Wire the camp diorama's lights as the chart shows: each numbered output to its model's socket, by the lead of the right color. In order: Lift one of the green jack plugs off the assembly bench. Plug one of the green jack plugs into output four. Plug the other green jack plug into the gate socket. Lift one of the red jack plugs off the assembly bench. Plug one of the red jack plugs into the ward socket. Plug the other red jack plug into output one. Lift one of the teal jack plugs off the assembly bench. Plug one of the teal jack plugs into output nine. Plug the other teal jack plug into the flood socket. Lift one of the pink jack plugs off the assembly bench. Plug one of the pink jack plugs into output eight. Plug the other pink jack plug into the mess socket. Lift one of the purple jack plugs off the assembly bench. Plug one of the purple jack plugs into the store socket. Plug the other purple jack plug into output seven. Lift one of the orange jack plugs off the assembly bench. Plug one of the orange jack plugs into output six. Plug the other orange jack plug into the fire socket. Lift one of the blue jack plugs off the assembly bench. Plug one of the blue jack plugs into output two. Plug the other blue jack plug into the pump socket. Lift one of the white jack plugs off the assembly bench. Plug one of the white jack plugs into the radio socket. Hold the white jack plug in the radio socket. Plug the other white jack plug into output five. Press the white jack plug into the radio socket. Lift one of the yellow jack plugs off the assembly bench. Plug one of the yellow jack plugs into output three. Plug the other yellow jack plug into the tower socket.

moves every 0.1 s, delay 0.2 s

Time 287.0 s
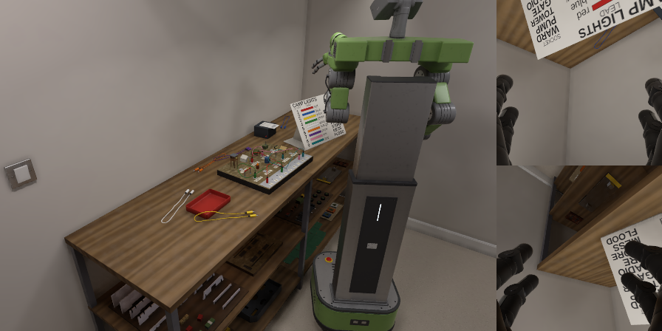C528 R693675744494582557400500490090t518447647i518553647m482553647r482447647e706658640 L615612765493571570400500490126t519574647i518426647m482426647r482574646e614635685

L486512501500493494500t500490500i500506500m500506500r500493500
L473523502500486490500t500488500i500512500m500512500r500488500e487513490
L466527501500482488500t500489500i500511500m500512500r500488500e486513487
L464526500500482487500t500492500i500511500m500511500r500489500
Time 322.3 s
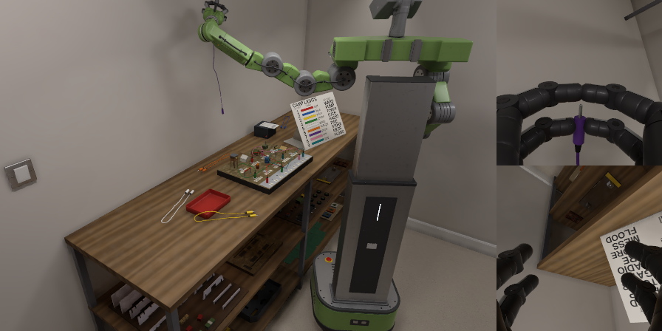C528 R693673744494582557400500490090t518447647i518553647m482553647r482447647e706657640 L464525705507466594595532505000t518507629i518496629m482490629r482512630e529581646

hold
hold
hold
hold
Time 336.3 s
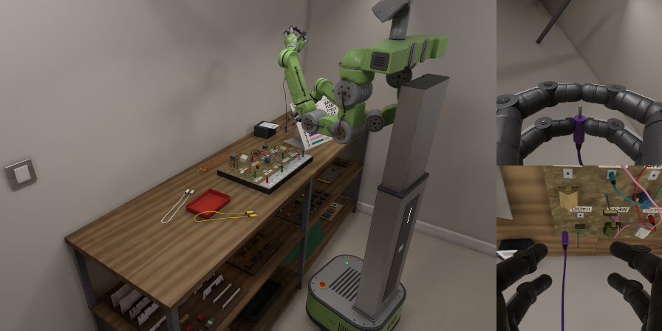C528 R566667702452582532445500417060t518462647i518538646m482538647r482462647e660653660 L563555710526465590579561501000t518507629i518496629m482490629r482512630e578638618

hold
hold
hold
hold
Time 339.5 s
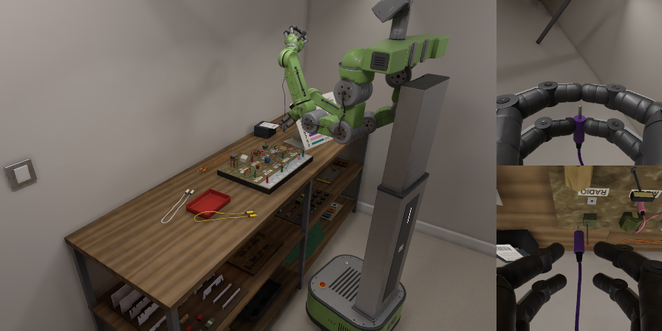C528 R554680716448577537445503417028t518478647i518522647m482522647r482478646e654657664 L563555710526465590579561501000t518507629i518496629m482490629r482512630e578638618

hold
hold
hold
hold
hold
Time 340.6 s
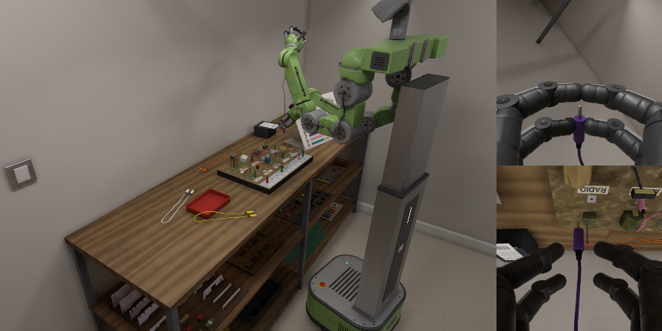C528 R552680716448577537445503417028t518478647i518522647m482522647r482478646e652656664 L563555710526465590579561501000t518507629i518496629m482490629r482512630e578638618

hold
hold
hold
hold
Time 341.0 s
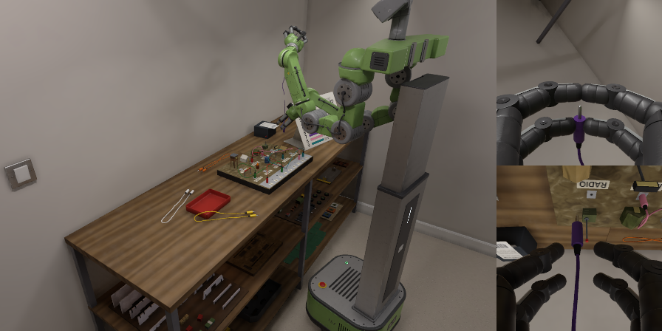C528 R550680717448577537445503417028t518478647i518522647m482522647r482478646e650656665 L563555710526465590579561501000t518507629i518496629m482490629r482512630e578638618

hold
hold
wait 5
Rt500502500i500497500m500497500r500502500
R502499499t500505500i500494500m500494500r500504500
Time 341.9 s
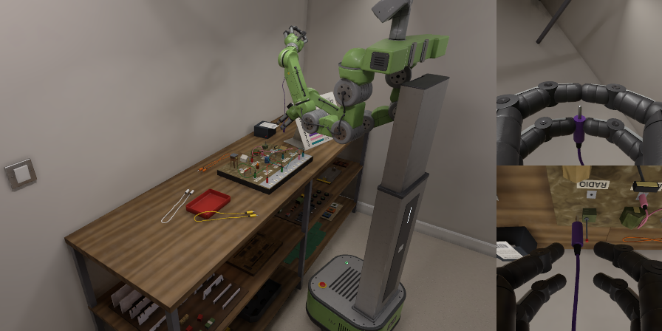C528 R550680717448577537445503417028t518478647i518522647m482522647r482478646e650656665 L563555710526465590579561501000t518507629i518496629m482490629r482512630e578638618

Rr500505500
Rt500505500i500494500m500494500r500504500
Rt500505500i500494500m500494500r500505500
Rt500505500i500494500m500494500r500505500
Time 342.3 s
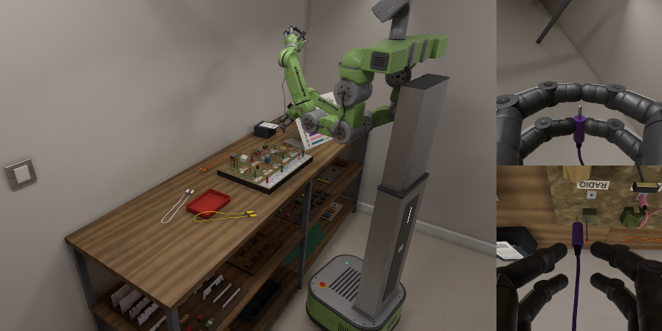C528 R551680717448577537445503417022t518481647i518519647m482519647r482480646e651656665 L563555710526465590579561501000t518507629i518496629m482490629r482512630e578638618

Rt500505500i500494500m500494500
Rt500505500i500494500m500494500r500505500
Rt500505500i500494500m500494500r500505500
Rt500501500i500499499m500494499
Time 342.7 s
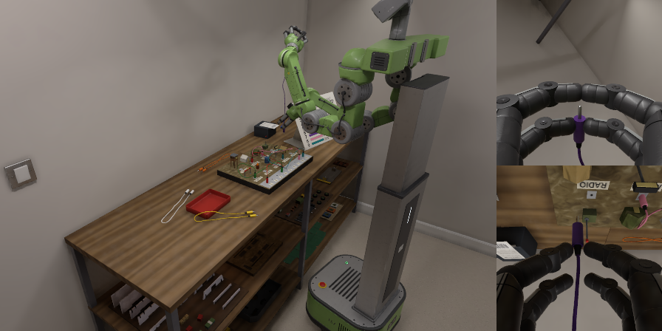C528 R551680717448577537445503417007t518488647i518512647m482512647r482486646e651656665 L563555710526465590579561501000t518507629i518496629m482490629r482512630e578638618

Rt500499499i500499499r500505500
Rr500505500
Rr500505500
Rt500503499i500496498m500496498r500503498
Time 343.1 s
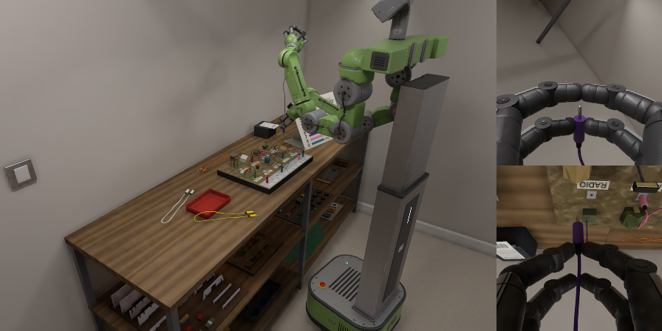C528 R551680717448577537445503417005t518489647i518510647m482506647r482491647e651656665 L563555710526465590579561501000t518507629i518496629m482490629r482512630e578638618

Rt500507498i500490496m500491496r500507496
Rt500510496i500486493m500486493r500512493
Ri500486494
hold
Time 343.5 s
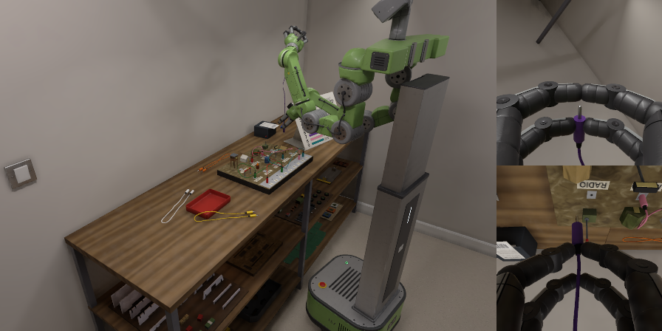C528 R551680717448577537445503417003t518490646i518509646m482505646r482493646e651656665 L563555710526465590579561501000t518507629i518496629m482490629r482512630e578638618

hold
R506503496500500501500 L498522499500500508500
R512506493500501502500 L494544498500500517500
R515505490499502503500 L491553498501501521500
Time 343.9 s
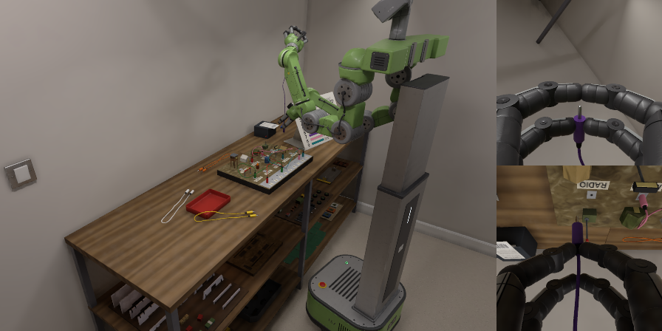C528 R551680717448577537445503417001t518490646i518508646m482504646r482493646e651656665 L563555710526465590579561501000t518507629i518496629m482490629r482512630e578638618

R515502489498503504500 L491552499502501521500
R514504491498504503500 L491553500503501522500
R513508493498504501500 L490554500503502523500
R511511494498503499500 L489553500504502523500
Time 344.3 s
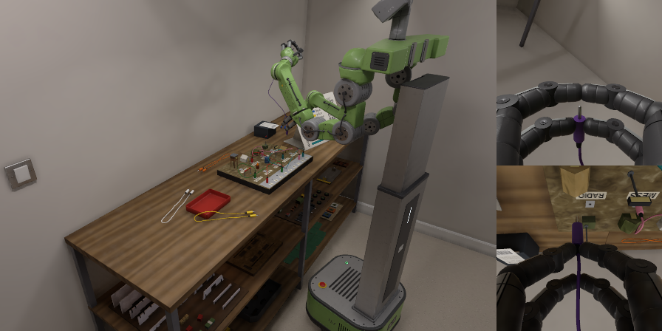C528 R556682714446575538442499418001t518490646i518508646m482504646r482493646e658658662 L560576710534472590560580502000t518507629i518496629m482490629r482512630e577647614

R509513495 L488552500505502523500
R507515496499500498500 L487552499506502522500
R506516497499500498500 L487551498507502522500
R505516498 L488551496507502522500
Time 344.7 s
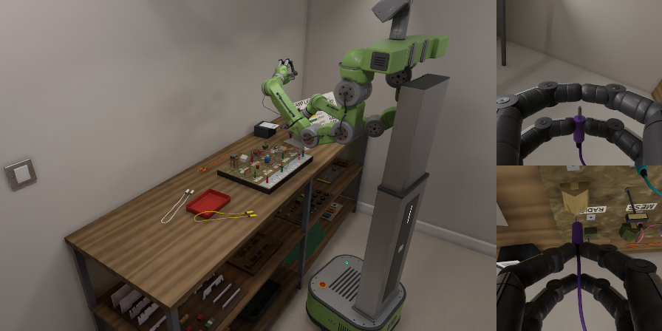C528 R561686711447576538439497421001t518490646i518508646m482504646r482493646e662660660 L555599710544480588530595506000t518507629i518496629m482490629r482512630e576654612

R504516498 L488551494507502521500
R503517499 L488550492508501520500
R502517499 L488550489508501520500
R501514500 L489549487509501520500
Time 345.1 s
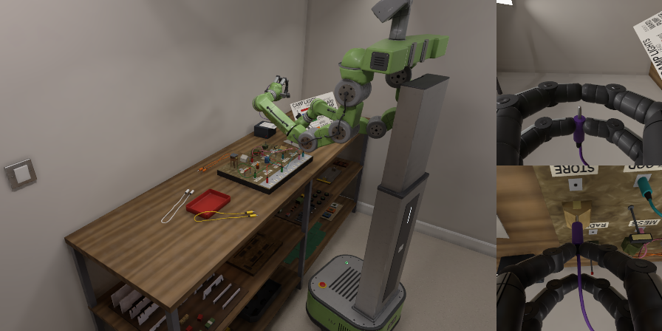C528 R562694710449577537439498421001t518490646i518508646m482504646r482493646e664661659 L549622708552486584499599516000t518507629i518496629m482490629r482512630e574658610

R501511500 L490549484509501519500
R501508499 L491549481509501518500
R501505499 L492548478510501517500
R502505499 L493546474510500517500
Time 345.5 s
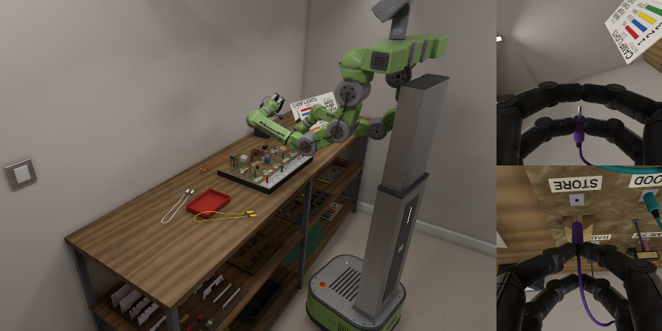C528 R563700710449577537439498421001t518490646i518508646m482504646r482493646e665663658 L545641704556490582475593528000t518507629i518496629m482490629r482512630e572661608

R502505500 L495545472510499516500
R501505499 L498544470511499515500
R501504499 L500540471511499514500
R501503500 L500525481506499509500
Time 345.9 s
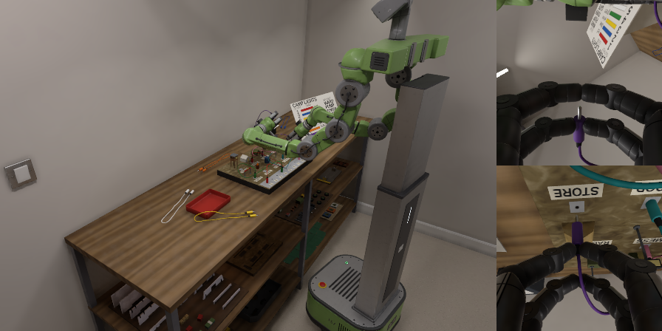C528 R563703710449577537439498421001t518490646i518508646m482504646r482493646e666663658 L540665692558492581451576542000t518507629i518496629m482490629r482512630e572665604

hold
hold
L502499501
hold
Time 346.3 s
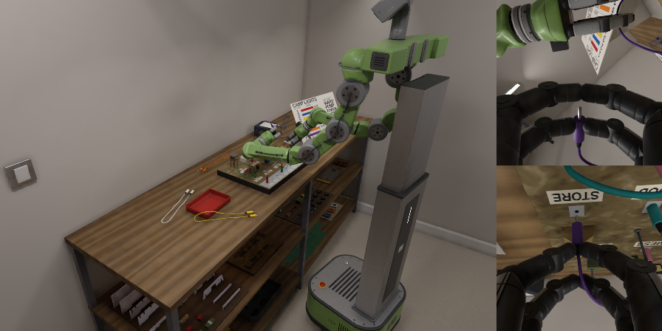C528 R563704710449577537439498421001t518490646i518508646m482504646r482493646e666664658 L540676684558492581441564549000t518507629i518496629m482490629r482512630e573667601

hold
hold
hold
L502499500
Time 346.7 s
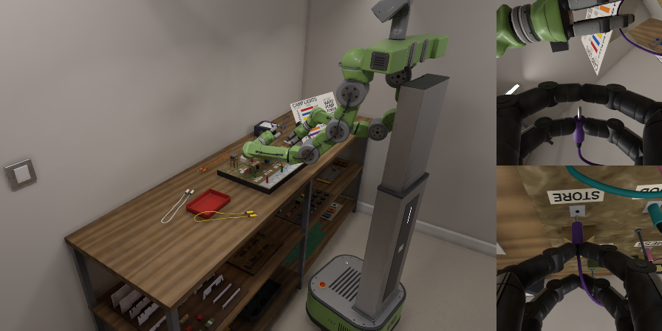C528 R563704710449577537439498421001t518490646i518508646m482504646r482493646e666664658 L540676684558492581441564549000t518507629i518496629m482490629r482512630e573667601

hold
hold
hold
hold
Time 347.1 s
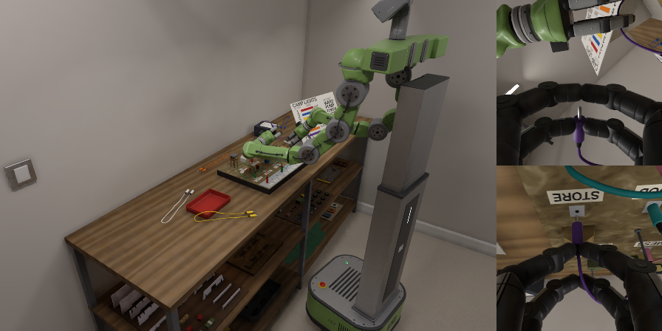C528 R563704710449577537439498421001t518490646i518508646m482504646r482493646e666664658 L540676684558492581441564549000t518507629i518496629m482490629r482512630e573667601

hold
R501500499
R502500498500499500500
R502502498
R501504499
R499505501
R498504502
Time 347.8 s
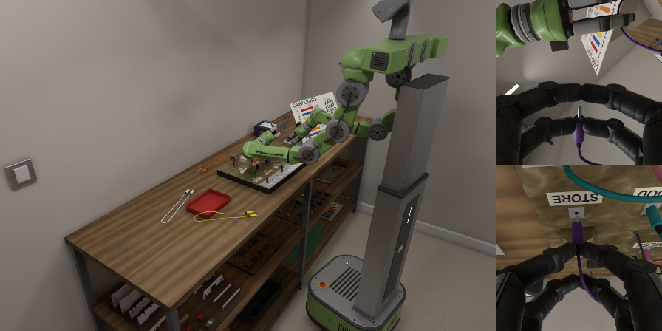C528 R563705710449577537439498420001t518490646i518508646m482504646r482493646e666664658 L540676684558492581441565549000t518507629i518496629m482490629r482512630e573667601

R499504502
R501505500
hold
hold
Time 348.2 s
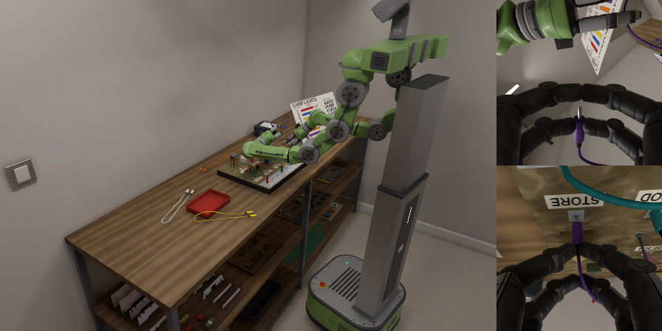C528 R562707710449577537439498420001t518490646i518508646m482504646r482493646e665664659 L540676684558492581441565549000t518507629i518496629m482490629r482512630e573667601

hold
hold
R501497500
R501493500
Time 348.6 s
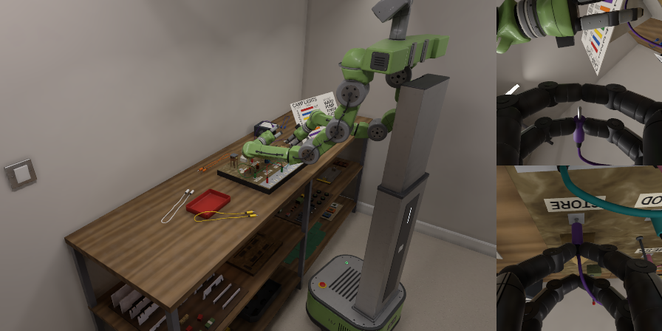C528 R562708710449577537440498420001t518490646i518508646m482504646r482493646e666664658 L540676684558492581441564549000t518507629i518496629m482490629r482512630e573667601

R500489500
R501489500
hold
hold
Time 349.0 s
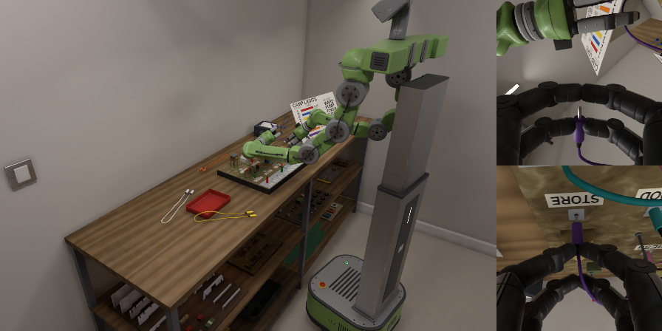C528 R562706710449577537439498420001t518490646i518508646m482504646r482493646e666664658 L540676684558492581441565549000t518507629i518496629m482490629r482512630e573667601

hold
R502499499
R503500498
R503500498
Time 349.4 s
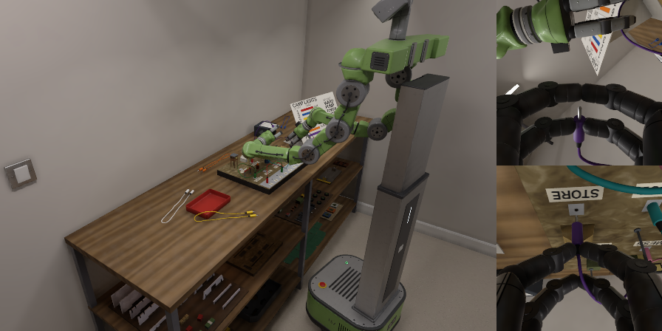C528 R562704710449577537439498420001t518490646i518508646m482504646r482493646e665664659 L540676684558492581441565549000t518507629i518496629m482490629r482512630e573667601

hold
hold
hold
R501502500
R500504500499500499500
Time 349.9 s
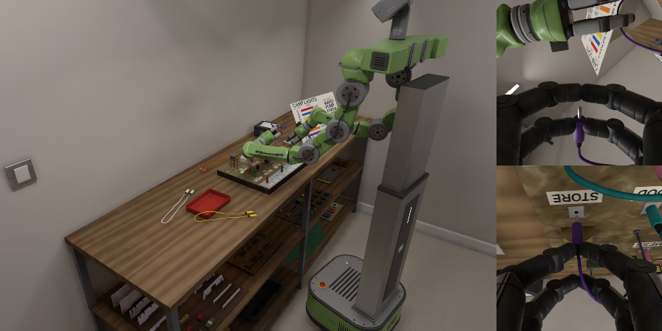C528 R563704710449577537440498420001t518490646i518508646m482504646r482493646e666664658 L540676684558492581441564549000t518507629i518496629m482490629r482512630e573667601

R499505502
R498504503
R499505501
R500505500
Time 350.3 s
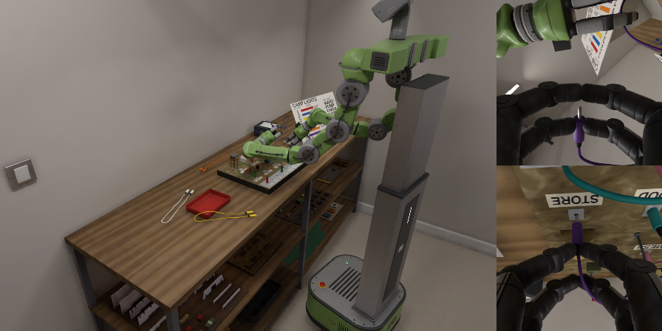C528 R562706710449578536439498420001t518490646i518508646m482504646r482493646e665664659 L540676684558492581441565549000t518507629i518496629m482490629r482512630e573667601

hold
hold
hold
hold
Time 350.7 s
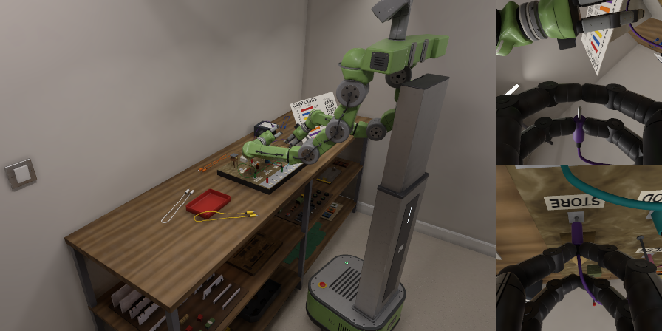C528 R562708711449578536439498420001t518490646i518508646m482504646r482493646e665664659 L540676684558492581441565549000t518507629i518496629m482490629r482512630e573667601

R501502500
R501504500
R502506500
R502508499
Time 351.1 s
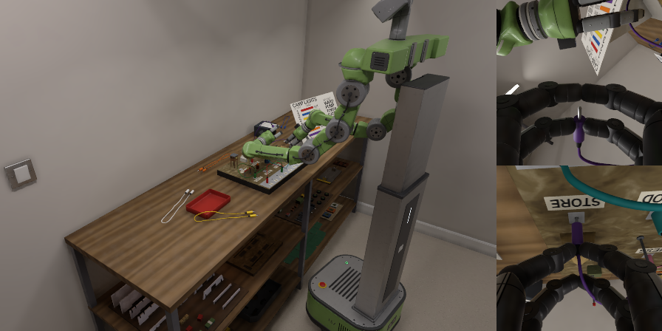C528 R562708711449578536440498420001t518490646i518508646m482504646r482493646e665664659 L540676684558492581441565549000t518507629i518496629m482490629r482512630e573667601

R501508499
R502509500
R502509500
hold
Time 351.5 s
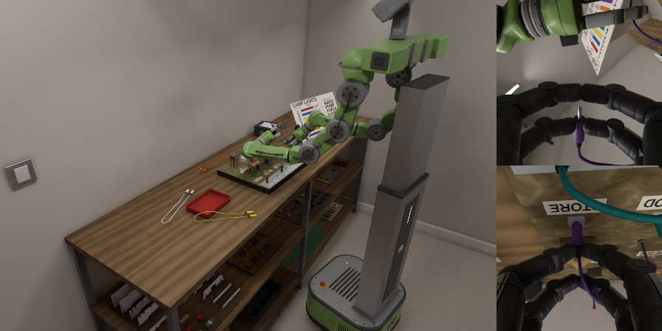C528 R562710711449578536439498420001t518491646i518508646m482504646r482493646e665664659 L540676684558492581441564549000t518507629i518496629m482490629r482512630e573667601

hold
hold
hold
L501500511498501508500
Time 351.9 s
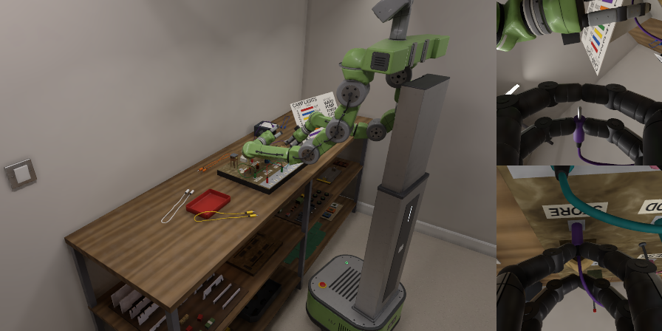C528 R562711711449578536439498420001t518491646i518508646m482504646r482493646e665665659 L540676684558492581441564549000t518507629i518496629m482490629r482512630e572667601

L500501523494502517500
L497499530492503520500
L496499532492503519500
L495498533492503519500
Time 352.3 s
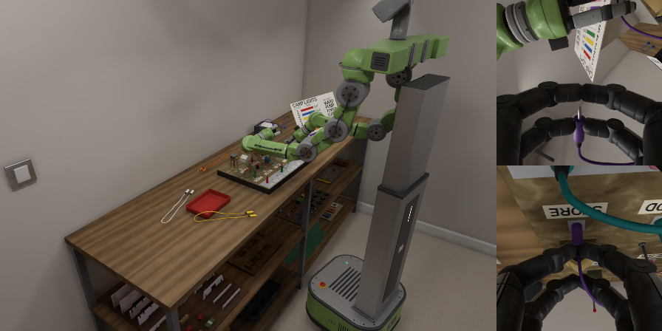C528 R562711711449578536439498420001t518490646i518508646m482504646r482493646e665665659 L540677690560506580433557547000t518507629i518496629m482490629r482512630e571665603

L495498534492502520500
L496498532493501521500
L498500528495500519500
L500500518497499512500
